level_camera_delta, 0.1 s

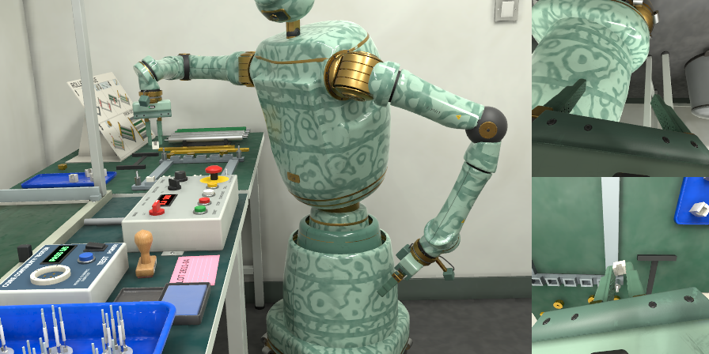R -350 317 1701, 0 100 0, -98 0 -19, 19. L 312 680 1416, -51 77 38, -59 1 -81, 110. Base. Camera 1165, -1 25 97, 100 4 0

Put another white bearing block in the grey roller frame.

R500500500500500500491 L500500500 B507528439
